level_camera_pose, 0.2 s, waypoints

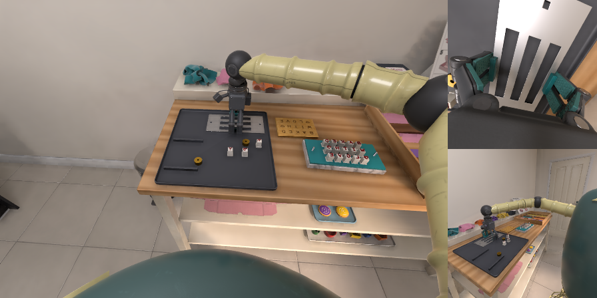R 47 503 615, 0 100 0, 6 0 100, 106. Camera 1353, 0 73 68, 100 0 0
R512626404500600500506500600106

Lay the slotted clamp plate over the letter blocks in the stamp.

R512620404500600500506500600094
